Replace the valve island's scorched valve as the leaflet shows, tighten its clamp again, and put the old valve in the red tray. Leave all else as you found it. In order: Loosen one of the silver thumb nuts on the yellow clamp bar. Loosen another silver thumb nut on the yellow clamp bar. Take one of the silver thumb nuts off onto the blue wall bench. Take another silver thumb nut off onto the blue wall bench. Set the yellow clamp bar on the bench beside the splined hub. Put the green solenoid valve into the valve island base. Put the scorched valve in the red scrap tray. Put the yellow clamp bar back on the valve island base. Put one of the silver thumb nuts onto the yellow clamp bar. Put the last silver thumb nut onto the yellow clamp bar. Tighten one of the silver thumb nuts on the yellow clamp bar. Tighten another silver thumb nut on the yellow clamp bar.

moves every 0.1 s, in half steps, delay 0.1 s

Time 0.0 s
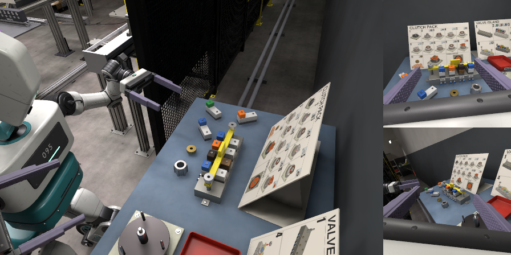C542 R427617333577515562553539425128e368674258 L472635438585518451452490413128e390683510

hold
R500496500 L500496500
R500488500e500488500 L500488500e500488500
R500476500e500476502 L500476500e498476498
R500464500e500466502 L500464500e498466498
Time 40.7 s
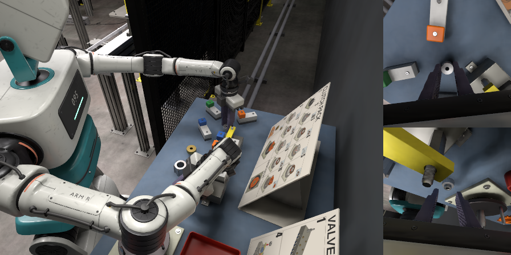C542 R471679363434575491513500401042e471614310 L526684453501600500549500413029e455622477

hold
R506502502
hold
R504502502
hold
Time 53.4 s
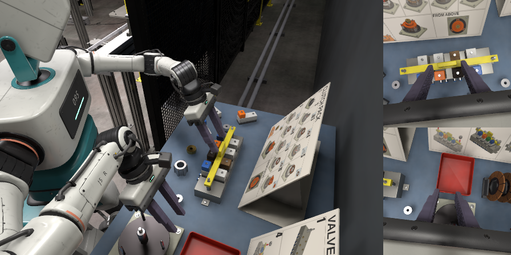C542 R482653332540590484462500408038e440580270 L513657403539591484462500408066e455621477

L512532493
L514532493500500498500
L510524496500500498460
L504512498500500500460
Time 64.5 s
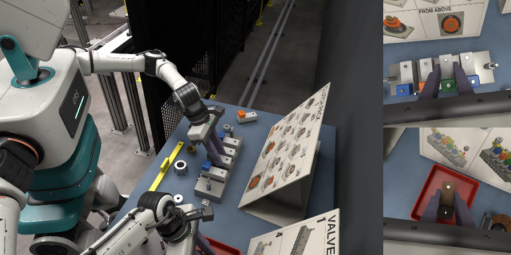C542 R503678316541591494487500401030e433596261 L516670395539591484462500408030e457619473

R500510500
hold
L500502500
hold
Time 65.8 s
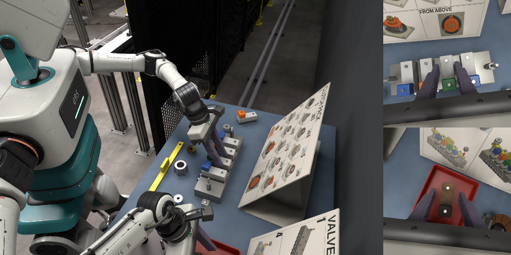C542 R503672316542591494487500401068e431594261 L515666395539591484462500408037e457616473

R487398531500506500500 L506424538499484514500
R475414561500508500500e535450530 L513442571499476520500
R464450590498508502500 L520470597499474522500
R455482606498508502500 L523496611499474524500
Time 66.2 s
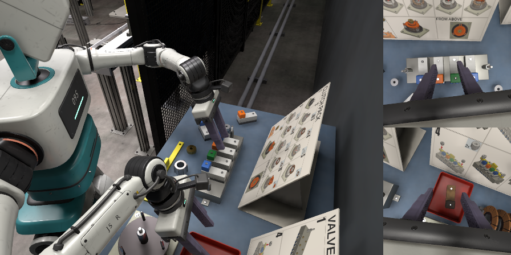C542 R500653323542590493483501401068e434588263 L517652403532594487472496404048e458609474

R451498614500510502500 L525506615501472522500
R451502614500510500500e585452600 L525508615503472522500
R451502614500508500500e577456613 L525506615505472522500
R453500614502508500500e565464621 L523506613505470520500
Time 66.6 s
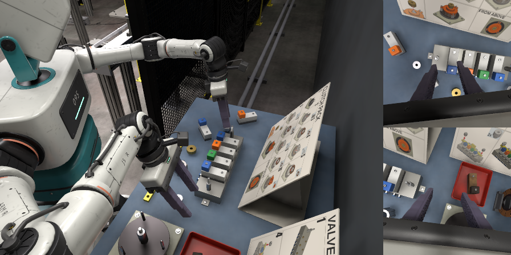C542 R488651351541590489475499403068e456574288 L523652432515599493497493400048e456606481

R453500614502508502500e556472628 L523504607507472518500
R451500614502508502500e544478634 L520504597507476516500
R451500614502508500500e530484637 L515504573507482512500
R451504612500508500500e518492635 L510502550504488508500
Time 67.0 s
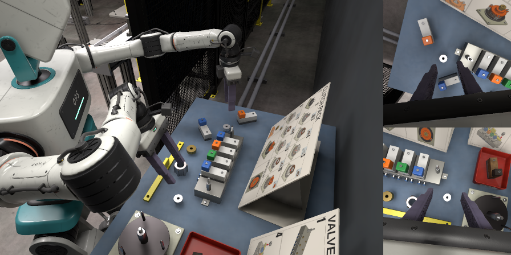C542 R477651376540591486469499405068e466569319 L527654454502600498517498402048e457602479

R453518608502506500500e508504632 L505500524
R458536600502506500500e501518620 L502500508
R473566567502506500500e504536590
R487590531502504500500e508548556 L502500500
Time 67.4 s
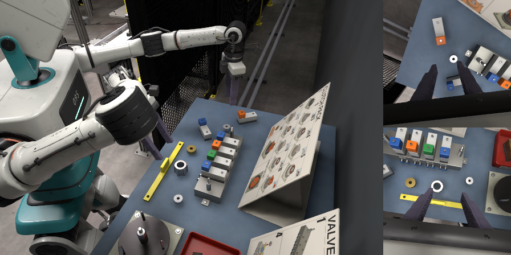C542 R468655397540590484464499407068e466570341 L528654459500600499521499402048e457601478

R496580510e509542530 L502500498502498500500
R500556502e507530514
R500528500
hold
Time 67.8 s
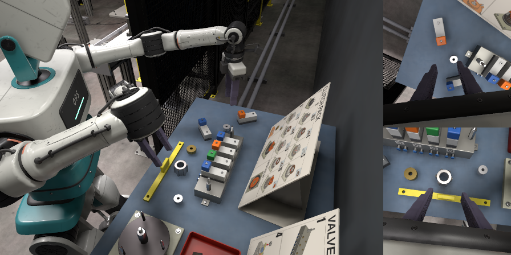C542 R466671401539590483462500408068e468579350 L528654459500600500522500402048e457601477

hold
R500522500
R500542500
R500546500
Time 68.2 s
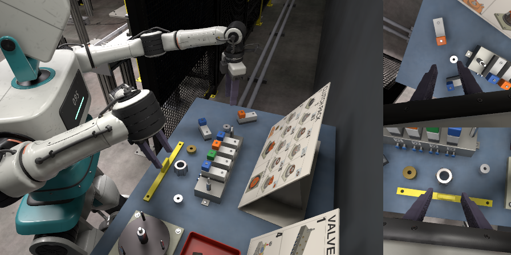C542 R466676401539591484462500408068e468583351 L528654459500600500522500402048e457601478

R500540500500500500460
R500522500500500500460
R500506500500500500460
R500500500
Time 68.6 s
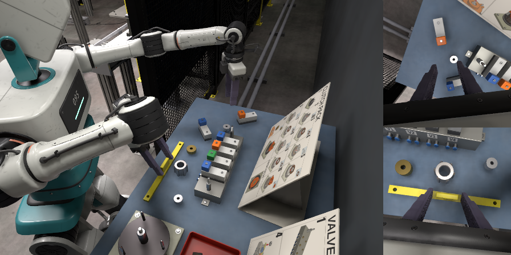C542 R466682401539591484462500408060e469586352 L528654459500600500522500402048e457601478

R500500500500500500460
R500500500500500500490
R500496500500500500490
R500474500500500500490
R500446500
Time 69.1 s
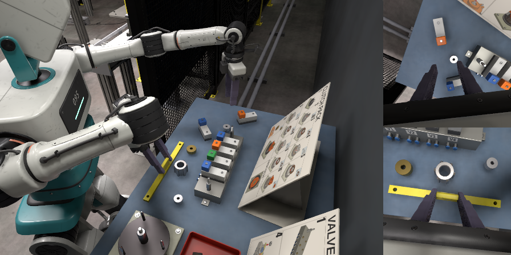C542 R466682401539591484462500408050e469585352 L528654459500600500522500402048e457601478

R500418500
R502396500e487440475
R516390501e485440471
R534398500e488452464
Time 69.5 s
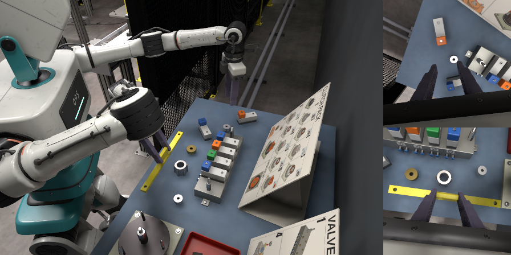C542 R466665401539591484462500408050e467576348 L528654459500600500522500402048e457601478

R570434501e496478466
R604472501e505502472
R618492501e511518479
R620498501e511520487
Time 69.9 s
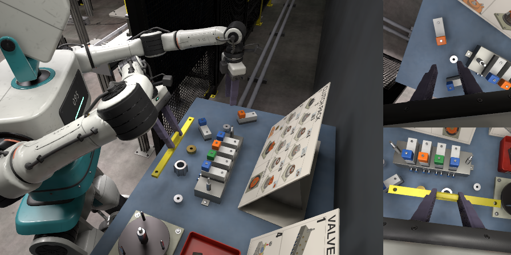C542 R481650401538591483462499408050e467571340 L528654459500600500522500402048e457601478

R618500501e508518498
R614502503
R594512502
R570524501
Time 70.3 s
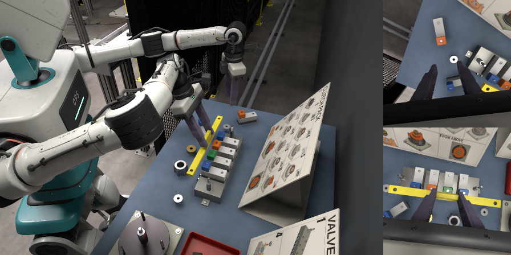C542 R509651401538591483461499408050e469578340 L528654459500600500522500402048e457601478

R538530502
R512528503
R500516502
R498504500500500500500
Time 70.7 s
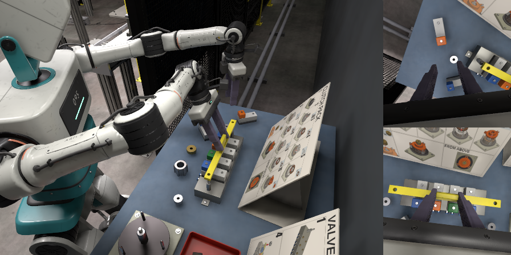C542 R517656402539591484462500408050e470582341 L528654459500600500522500402048e457601478

hold
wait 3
R500500502
R500504502
R500510500
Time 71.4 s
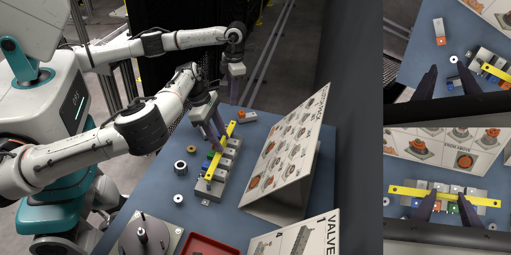C542 R516657402539591484462500408050e470582342 L528654459500600500522500402048e457601478

R500516500
R500520500
R500520500
R498520500
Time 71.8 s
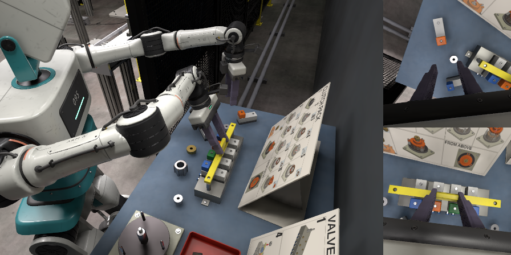C542 R517661402539591484462500408050e471584342 L528654459500600500522500402048e457601478

R498520500e500504504
hold
R500502500
hold
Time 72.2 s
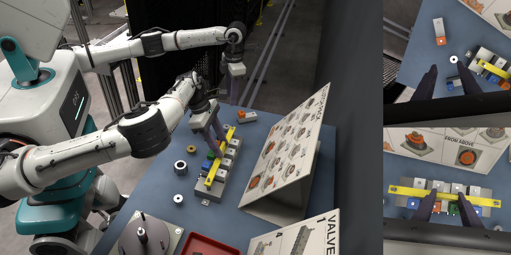C542 R516664402539591484462500408050e471585342 L528654459500600500522500402048e457601478

hold
R500502500500500500513
hold
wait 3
R500500500
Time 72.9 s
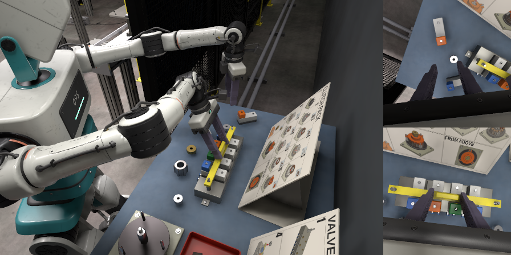C542 R516664402539591484462500408063e471585342 L528654459500600500522500402048e457601477

R500488500
R500466500
R490448490502502502500
R471444473506508508500
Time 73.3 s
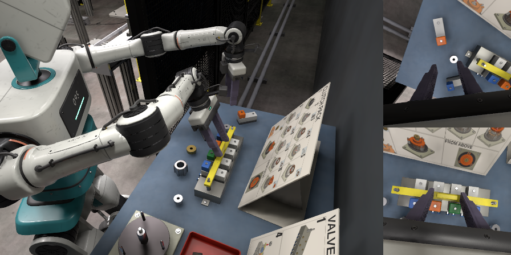C542 R515658401538591484461500408063e470582340 L528654459500600500522500402048e457601477

R452456454511512512486
R433480435511514514500e494476414
R421498423511516516500e492484406
R416504422511518518500e488494402
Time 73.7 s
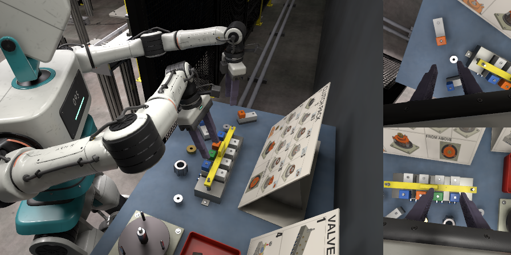C542 R502652388529595489452504412056e469577322 L528654459500600500522500402048e457601477

R415506424511518520500e482500405 L496504492500496500500
R417508424511518520500 L491514476500486500500
R425528431509518520500 L489534468500476500500
R440562447509518520500 L489560472500468500500
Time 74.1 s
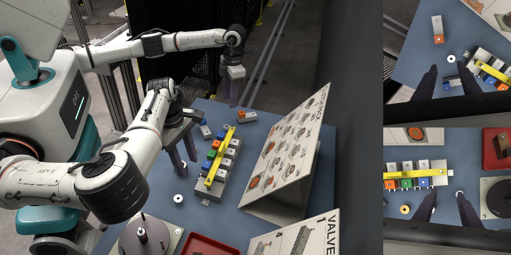C542 R484655372515599495440505420049e465578301 L527657454500600500531500405048e457604478

R461586468507518518500 L493578484500464500500
R481592487507516518500e505550486 L498582494500464500500
R492580498505512514500e508540496 L500568498500468500500
R496558500504508510500e506532500 L500550500500476500500
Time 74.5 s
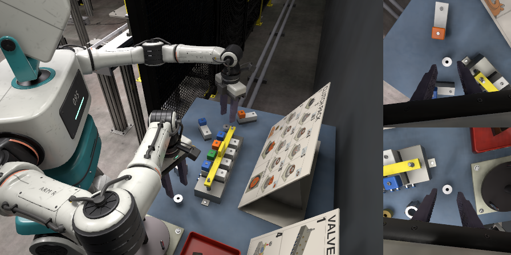C542 R479672367503600498431501427049e465587296 L526672453500600500553500415048e456611479

R498534502502506506500 L500530500500486500500
R500514500 L500512500
hold
L500500500
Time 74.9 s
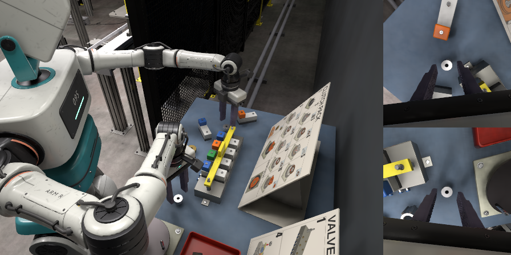C542 R478678367500600499429499430049e466592296 L526678452500600500561501420048e456615478

hold
R500510500 L498510500
R500528500 L496528500
R500538500 L496540500
R500538502 L498540498
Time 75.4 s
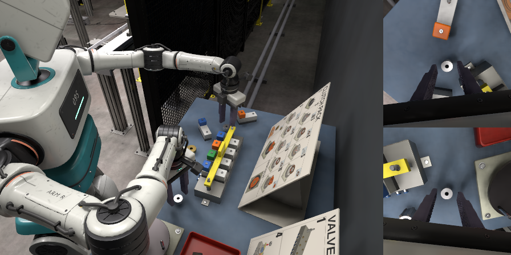C542 R478683367500600499429499430049e466594297 L525683452500600500560501420048e455617479

R500528502502500500460 L500528498498500498460
R500512500500500500460 L500512500498500498460
R500502498500500498460 L500502500500500500460
R500500500 L500500500
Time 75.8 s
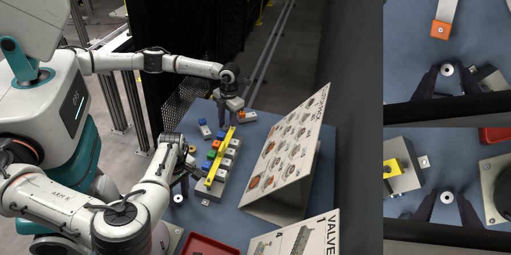C542 R478687368500600500429500430036e467597297 L525687452500600500561500420046e455619479

R500500500500500500464 L500500500500500500460
L500500500500500500471
hold
hold
R500486500500496500500 L500486500500496500500
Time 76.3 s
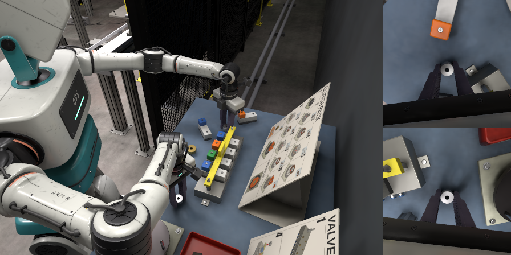C542 R478687368500600500429500430029e467597297 L525687452500600500560500420029e455619479

R500462500500490500500 L500464500500492500500
R500440500500472500500 L500442500500472500500
R500428500500442502500e492462494 L500430500500442500500
R502422500500424502500e490460492 L500428500500424500500
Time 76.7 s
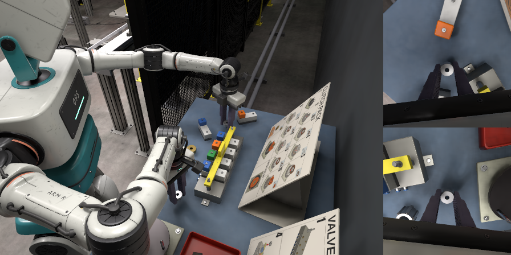C542 R478677368500600500442500419029e465591296 L525678452500600500573500432029e455614480

R504420500500418500500e490466492 L500428500500418500500
R514426501500416500500e494474500 L500430492500418502500
R534434506500418500500e500482510 L501432478500418502500
R555452512500418502500e509492524 L504446462500418500500
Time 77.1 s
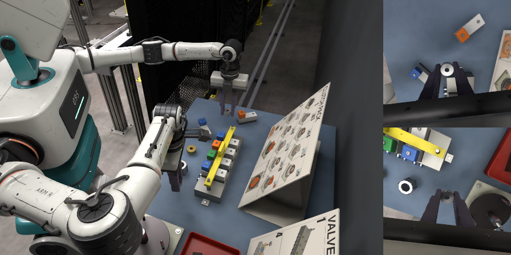C542 R480662368500600500493500400029e464585295 L525664451500600500598499480029e456609479

R569474513500416500500e515504531 L508466446500418500500
R575494515500416500500e517512533 L509486436500418502500
R577504515500416498500e518514535 L509500430500418502500
R563514513502426498500e515516529 L507514442500428500500
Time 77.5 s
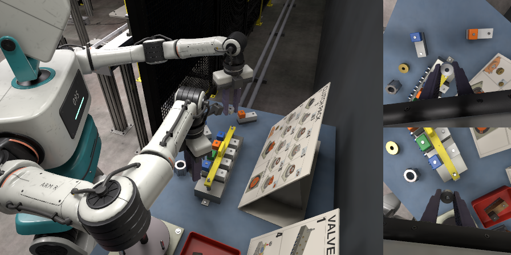C542 R496655371499600500561500420029e468587303 L527655438499600500587500549029e461605466

R536526508502444498500e511528514 L505526468500442498500
R516530503502460498500e510562502 L501530486500458498500
R506518500500480498500e506552498 L500518494500478500500
R502506498e502520500
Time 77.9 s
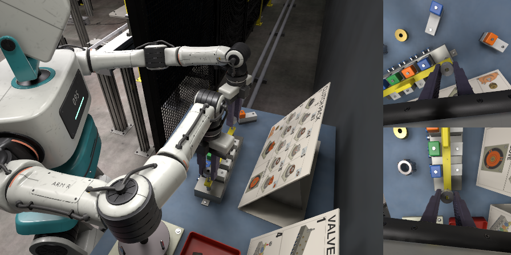C542 R503660373499600500585501448029e470594305 L528660432500600500563499577029e461607463

hold
hold
hold
R500502500 L502502500
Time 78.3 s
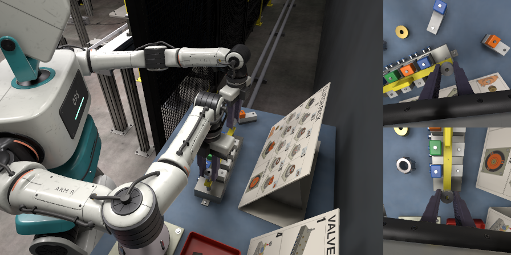C542 R503660373500600500586500450029e470596305 L528661432500600500561500579029e461608463

R500506500 L502504500
R500512500 L500510500
R500516500 L500516500
R500516500 L500518500
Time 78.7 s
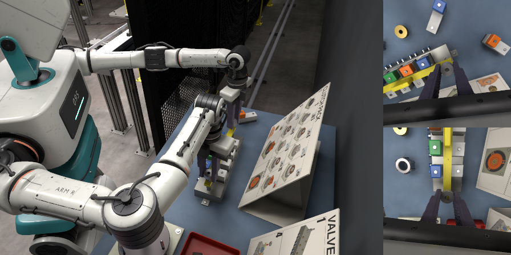C542 R503662373500600500586500450029e470597305 L528662431500600500561500579029e461608463

R498516500500508500500 L500516500500508500500
R500510500500548500500 L500510500500548500500
R500504502502592500500 L500502500500592500500
R500502502502612500500e500494500 L500502500500612500500
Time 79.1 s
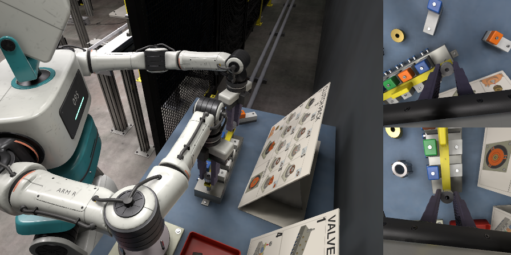C542 R503665372500600500577500437029e470599305 L528665431500600500573500568029e461610463

R500502502502614500500 L502502500500614500500
R500502502500614500500 L502502500500616500500
R500502500500616500500 L502502500500616500500
R500502500500616500500e500496500 L502502500500614500500
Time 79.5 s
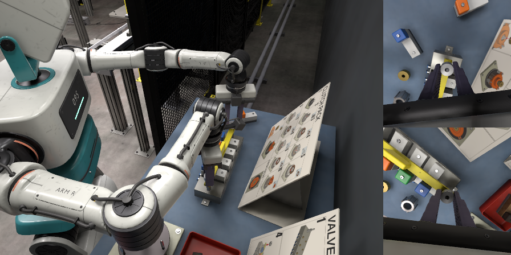C542 R503665373500600500491500400029e470598305 L528665431500600500597500477029e461608464

R500502500500614500500 L502504500500614500500
R500502500500614500500e500496500 L502504500500616500500
R500502500500616500500 L502504500500616500500
R500502500500616500500e500492502 L502504500500614500500
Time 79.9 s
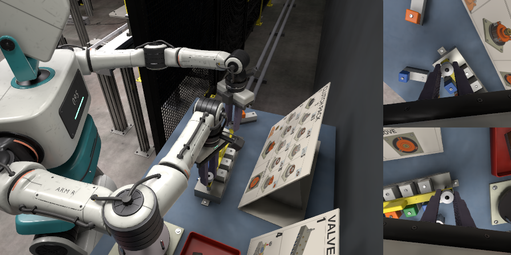C542 R503665373500600500417500444029e470597305 L528665432500600500544500410029e461607465

R500502500500614500500 L502504500500614500500
R500502500500614500500 L502504500500616500500
R500502500500616500500e500498500 L502504498500616500500
R500502500500616500500 L502502498500616500500
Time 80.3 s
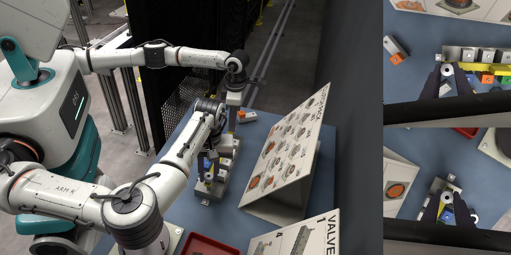C542 R503665373500600500404500528029e470596305 L527665432500600500459500409029e461606465

R498502500500616500500e500492502 L502502498500616500500
R498502500500616500500 L502502498500614500500
R498502500500614500500 L502502498500614500500
R498502500500614500500e500494502 L502502498500616500500
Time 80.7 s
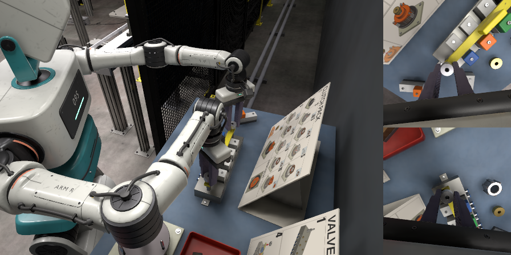C542 R503665373501600500462500592029e470595305 L528665432500600500404500474029e461605465

R498502500500614502500 L502502498500616500500
R498502500500614502500 L502502498500616500500
R498502500500616500500e500492502 L502502498500616500500
R498502500500616500500 L502502498500614500500
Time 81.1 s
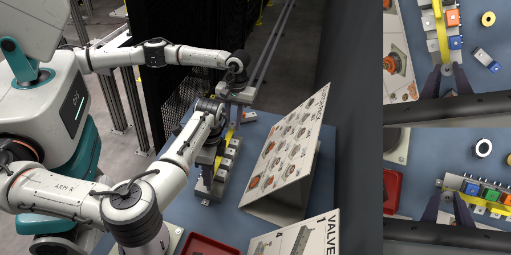C542 R503665372500600500547500588029e470594305 L528665432500600500419500558029e461604465

R498502500500614502500 L500502498500614500500
R498502502500614502500e500490504 L500504498500616500500
R498502502500608500500 L500502498500608500500
R498502502500566500500 L500502498500566500500
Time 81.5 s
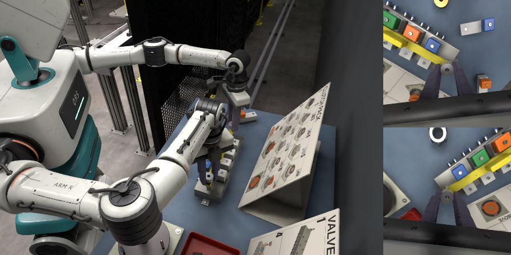C542 R503665372500600500598500521029e469592306 L528665432500600500492500600029e461603465

R498502502500522500500 L500502498500522500500
hold
hold
R500502502500498500510 L500504500500500500510
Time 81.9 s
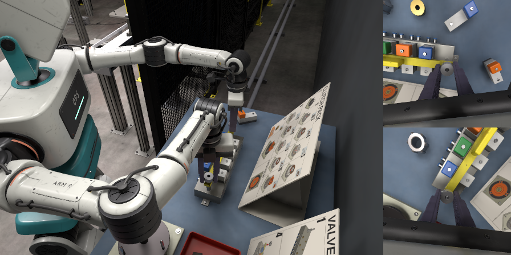C542 R503665372500600500600500501029e469592306 L528665432500600500512500599029e461603465

R500502502500498500508 L500504500500500500509
hold
R500502500
R500500500500492500500 L500498500500490500500
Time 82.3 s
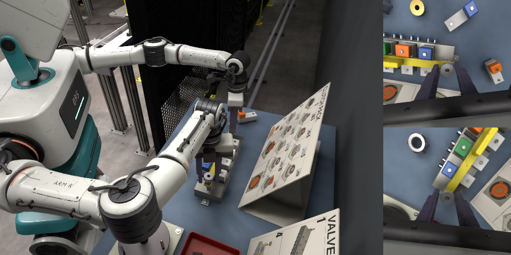C542 R503665373500600500600500502039e470592306 L528666432500600500512500599038e461604465

R500500500500450500500 L500498500500450500500
R500500500500406500500 L500500500500406500500
R500500498500386500500e500504498 L500500500500386500500
R500498500500384500500 L500500500500382500500
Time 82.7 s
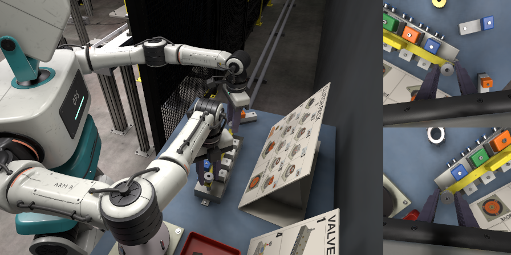C542 R503665373500600500588500548037e470593306 L528665432499600500464500593038e461604464

R500498500500384502500 L500500500500382500500e498510500
R502500500500382502500 L500500500500384500500
R502500500500382500500e500502500 L500500500500384500500
R500500498500384498500 L500500500500384500500
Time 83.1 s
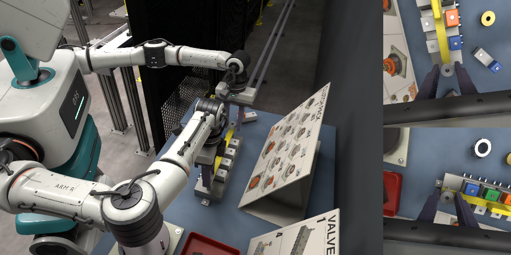C542 R503665373500600500506500600037e470595305 L528665431499600500402499519038e461605464

R500500500500384500500 L500500500500384500500
R500500500500384500500e502504504 L500500500500382500500
R500500500500382500500 L500500500500382500500
R500500500500382500500 L500500500500384500500
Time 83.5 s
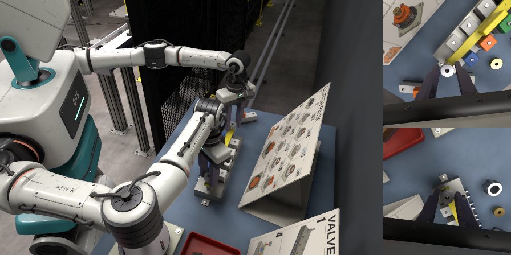C542 R503665372500600500426500567037e470596305 L528665431500600500424499435038e461606464

R500500500500384500500e500500500 L500500500500384500500
R500500500500384500500 L500500500500382500500
R500500500500382500500 L500498500502382500500
R500500500500384500500 L500498500500384500500
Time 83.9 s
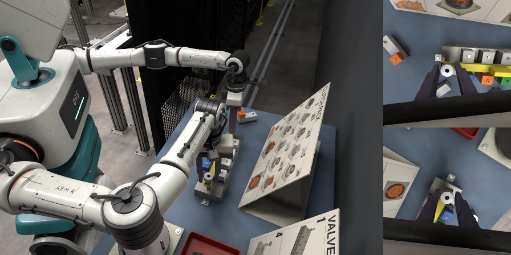C542 R503665373500600500401500483037e470597305 L528665432500600500504500400038e461606464

R502500500500384500500e500502500 L502500500500384500500
R500500500500384500500 L502500502500384500500
R500500500500382500500 L500500500500384500500
R500500500502382500500e500500498 L500500500500382500500e500512498
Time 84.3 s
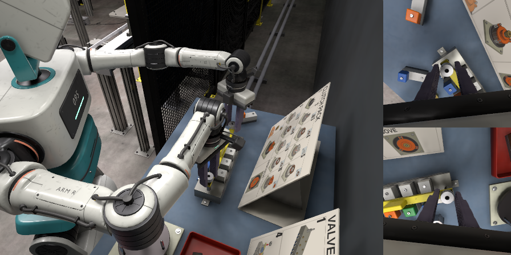C542 R503665372500600500452500413037e470598305 L528665432500600500580500440038e461607464

R500500500502384500500 L500500500500382500500
R500498500500392500463 L498500500500392500463
R500500500500432500500 L500500500500434500500
L500500500500476502500
